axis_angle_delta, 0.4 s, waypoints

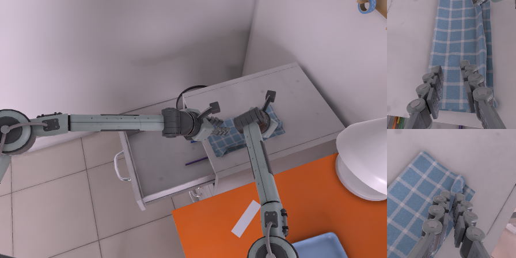R 866 -204 167, 60 -20 -77, -32 -95 0, 6. L 779 -67 185, 61 -35 -70, -49 -87 1, 25. Camera 296 -208 962, 48 24 -85, 43 -90 -1

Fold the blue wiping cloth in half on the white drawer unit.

right position: -0.4 0.6 -3.0; rotation: 0.27 0.93 -0.24 3.6; gripper: 3.0
left position: 0.0 0.0 0.0
